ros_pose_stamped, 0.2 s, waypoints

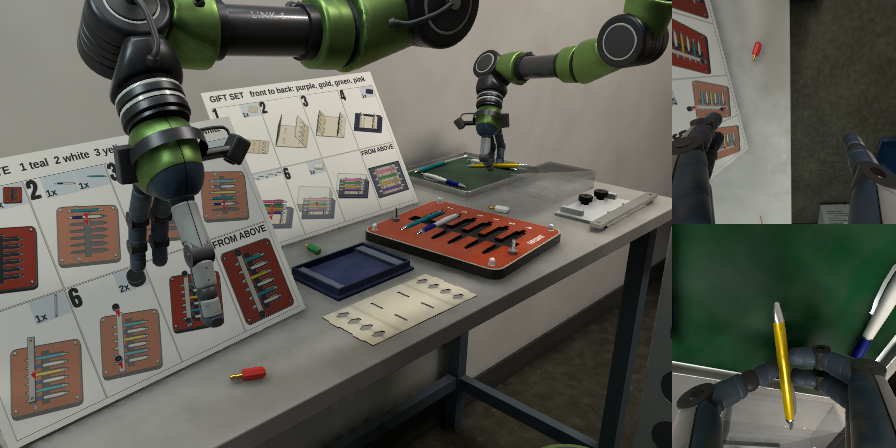R 472 -207 25, -11 -7 -99, 35 -94 3, 7, tips 0 -12 129, 12 12 130, -12 12 130. L 120 827 187, 0 0 -100, -99 13 0, 126, tips 0 75 145, 12 -74 147, -12 -74 147. Base. Camera -395 1100 449, 69 -64 -34, -68 -73 -1
right_pose: {position: {x: 0.4716, y: -0.2069, z: 0.0251}, orientation: {x: 0.982, y: 0.174, z: -0.061, w: 0.026}}
right_gripper: {position: 0.0075}
right_thumb: {thumb_x: 0.0000, thumb_y: -0.0125, thumb_z: 0.1292}
right_index: {index_x: 0.0115, index_y: 0.0120, index_z: 0.1305}
right_middle: {middle_x: -0.0115, middle_y: 0.0122, middle_z: 0.1304}
left_pose: {position: {x: 0.1203, y: 0.8275, z: 0.1873}, orientation: {x: 0.659, y: -0.752, z: 0.000, w: 0.001}}
left_gripper: {position: 0.1261}
left_thumb: {thumb_x: 0.0000, thumb_y: 0.0752, thumb_z: 0.1454}
left_index: {index_x: 0.0115, index_y: -0.0741, index_z: 0.1465}
left_middle: {middle_x: -0.0115, middle_y: -0.0741, middle_z: 0.1465}
base: {forward: 0.0000, left: 0.0000, turn_left: 0.000}

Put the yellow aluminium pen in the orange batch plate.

right_pose: {position: {x: 0.4686, y: -0.1847, z: 0.0470}, orientation: {x: 0.977, y: 0.207, z: -0.048, w: 0.027}}
right_gripper: {position: 0.0000}
right_thumb: {thumb_x: 0.0000, thumb_y: -0.0095, thumb_z: 0.1275}
right_index: {index_x: 0.0115, index_y: 0.0096, index_z: 0.1292}
right_middle: {middle_x: -0.0115, middle_y: 0.0104, middle_z: 0.1294}
left_pose: {position: {x: 0.1200, y: 0.8275, z: 0.1872}, orientation: {x: 0.659, y: -0.752, z: 0.000, w: 0.001}}
base: {forward: -0.0001, left: 0.0000, turn_left: 0.000}
